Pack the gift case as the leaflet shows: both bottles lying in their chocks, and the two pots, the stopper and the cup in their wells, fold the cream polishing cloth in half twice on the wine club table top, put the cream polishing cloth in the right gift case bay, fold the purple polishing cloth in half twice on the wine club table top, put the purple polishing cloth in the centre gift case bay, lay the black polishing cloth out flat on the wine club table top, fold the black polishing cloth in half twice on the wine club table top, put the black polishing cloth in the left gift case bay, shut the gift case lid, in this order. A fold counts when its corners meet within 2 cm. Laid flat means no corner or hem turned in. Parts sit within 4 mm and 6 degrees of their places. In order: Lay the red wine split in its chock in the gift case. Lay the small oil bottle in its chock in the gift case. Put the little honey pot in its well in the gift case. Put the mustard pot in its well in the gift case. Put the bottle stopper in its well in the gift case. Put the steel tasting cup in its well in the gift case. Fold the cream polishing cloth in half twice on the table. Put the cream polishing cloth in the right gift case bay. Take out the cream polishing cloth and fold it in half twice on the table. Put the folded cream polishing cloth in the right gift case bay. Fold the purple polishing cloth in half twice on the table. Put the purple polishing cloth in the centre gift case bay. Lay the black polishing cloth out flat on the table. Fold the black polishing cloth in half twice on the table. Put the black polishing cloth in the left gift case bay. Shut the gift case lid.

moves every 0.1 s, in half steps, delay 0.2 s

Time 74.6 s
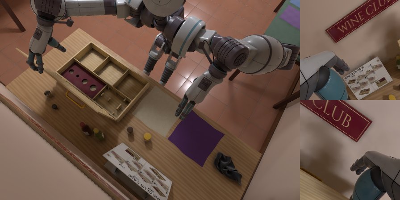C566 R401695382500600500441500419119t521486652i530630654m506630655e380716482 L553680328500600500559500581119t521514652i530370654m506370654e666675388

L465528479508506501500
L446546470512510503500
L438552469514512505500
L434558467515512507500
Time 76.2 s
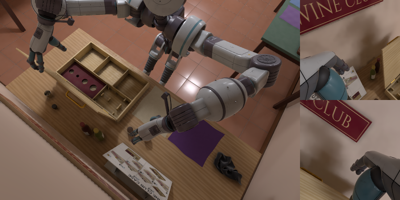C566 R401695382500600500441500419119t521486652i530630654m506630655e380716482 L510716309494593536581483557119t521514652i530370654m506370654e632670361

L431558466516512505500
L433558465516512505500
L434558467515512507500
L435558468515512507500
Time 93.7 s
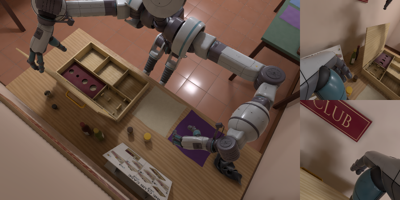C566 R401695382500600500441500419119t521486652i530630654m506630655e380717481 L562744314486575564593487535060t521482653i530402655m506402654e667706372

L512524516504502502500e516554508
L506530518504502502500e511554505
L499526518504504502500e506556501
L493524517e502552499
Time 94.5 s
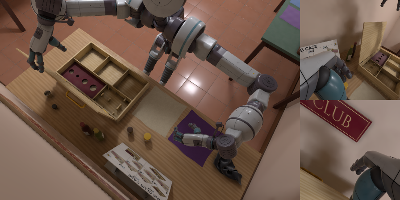C566 R401694382500600500441500419119t521486652i530630654m506630655e380716481 L565753321486572568594488533060t521482653i530402655m506402654e671731374

L470514517500508503500e485544486
L470522520500508500500e480548482
L468508514500508500500e480536482
L469510515500508500500
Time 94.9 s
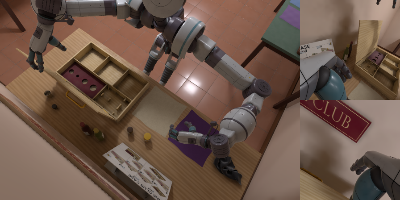C566 R401695382500600500441500419119t521486652i530630654m506630655e380717480 L560759325488571569595489528060t521482653i530402655m506402654e669740371

L467510516498508501500
L468504514498506501500e479526485
L471506514500506500500e479520485
L472504513498506501500e479516485
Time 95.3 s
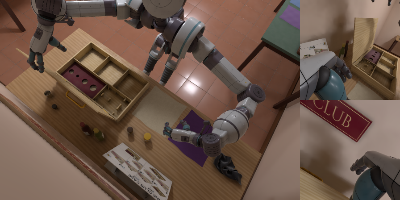C566 R401695382500600500441500419119t521486652i530630654m506630655e380717480 L553761328492572569597489522060t521482653i530402655m506402654e665747368

L474504512497506500500e481518487
L475502510497506500500e482514486
L479502508e483512487
L481502509500504500500e486510491
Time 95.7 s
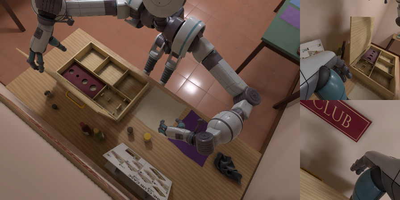C566 R401695382500600500441500419119t521486652i530630654m506630655e380717481 L548762331495573569598490518060t521482653i530402655m506402654e660751365

L485496506498504501500
L489500505
L494502505
hold
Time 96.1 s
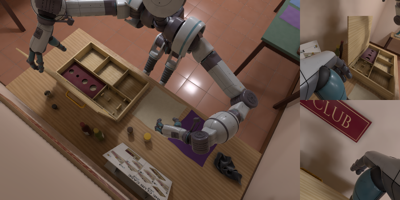C566 R401695382500600500441500419119t521486652i530630654m506630655e380716481 L544762333497573568598490515060t521482653i530402655m506402654e657753362

hold
L478500496
L454500491i500501500m500501500
L428502486
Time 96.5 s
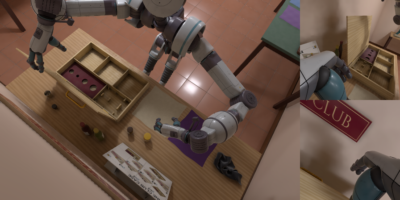C566 R401695382500600500441500419119t521486652i530630654m506630655e380717481 L543762333497573568598490515060t521482653i530402655m506402654e657754362

L414502483i501500500m499500500
L407502484t500499500i500501500m500501500
L406502487i500501500m500501500
L406504487
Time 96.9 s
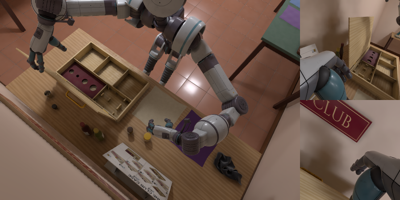C566 R401695382500600500441500419119t521486652i530630654m506630655e380716481 L530762331497573568598490515060t521482653i530402655m506402654e644762355

L406508487
L407508484t500499500
L405506485i500501500e414508471
L403506486e414504473
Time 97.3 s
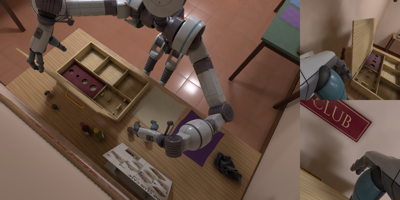C566 R401695382500600500441500419119t521486652i530630654m506630655e380716481 L511763328498573568598490514058t521482653i530403655m506403654e625769347

L405504485t500499500m500501500e412502475
L405504485498500501500
L405506482
L405508485
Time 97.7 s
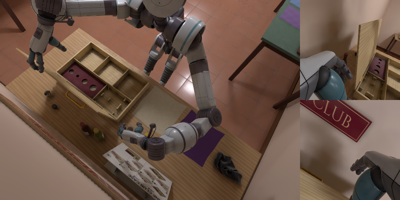C566 R401695382500600500441500419119t521486652i530630654m506630655e380717481 L491764325498573568598489514057t521481653i530404655m506403654e606770341

L407512488
L408520495
L408524500
L410528501
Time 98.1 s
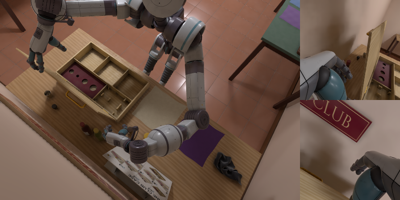C566 R401695382500600500441500419119t521486652i530630654m506630655e380717481 L472765322499573568599489513056t522480653i530404655m506404654e587770339

L410530501
L409532504e428496506
L412530505
L432524502
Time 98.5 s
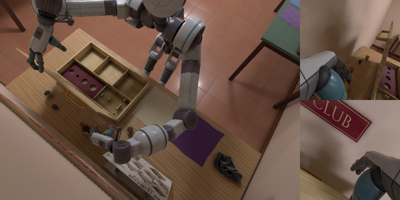C566 R401695382500600500441500419119t521486652i530630654m506630655e380717481 L453770322499573568598489514056t522480653i530404655m506404654e570771339

L457520502
L480508500
hold
hold
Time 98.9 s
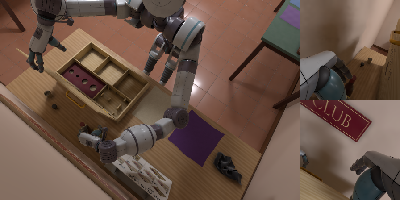C566 R401695382500600500441500419119t521486652i530630654m506630655e380717481 L438775323499573568598489514056t522480653i530404655m506404654e558770340

hold
hold
L496504501t500499500i500501500
L492506503
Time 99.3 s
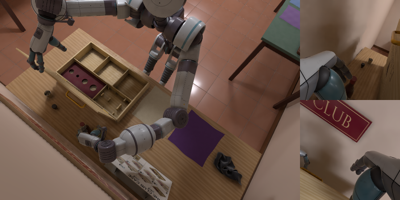C566 R401695382500600500441500419119t521486652i530630654m506630655e380717481 L438776323498573568598490514056t522480653i530404655m506404654e558770341

L491508504498502501500
L491508504
L491508504500502503500
L492508506500502503500m500501500
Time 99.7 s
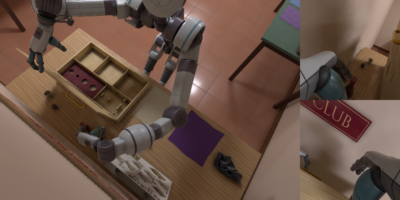C566 R401695382500600500441500419119t521486652i530630654m506630655e380717481 L436777323498574568599490514055t522480653i530405655m506404654e557770341

L492508506
L489506505498502501500
L491506504500502503500
L491506504498502504500
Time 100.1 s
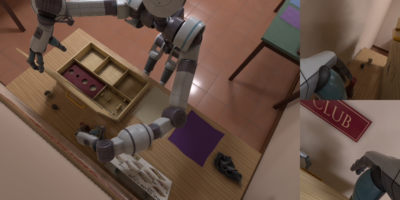C566 R401695382500600500441500419119t521486652i530630654m506630655e380717481 L435778324498574567599492512055t522480653i530405655m506405654e556771341

L492508503
L491508504
L491508504498502501500
L491508504
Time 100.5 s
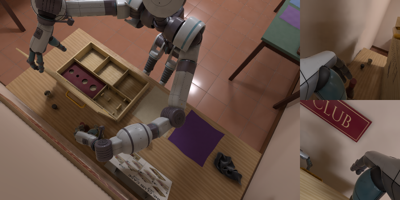C566 R401695382500600500441500419119t521486652i530630654m506630655e380717481 L432780325497575566599494511055t522480653i530405655m506405654e554772342

L491506504500502503500t500499500
L491506504t500496500i500503500m500501500
L491508504500502503500t500499500i500501500m500501500
L491508504
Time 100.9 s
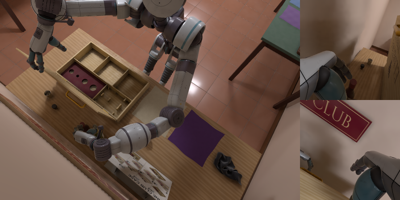C566 R401695382500600500441500419119t521486652i530630654m506630655e380717481 L431781326497575566599495510055t522480653i530405655m506405654e553772343

L491508504498500501500
L491506504498500501500
L492506503498502504500
L492508503
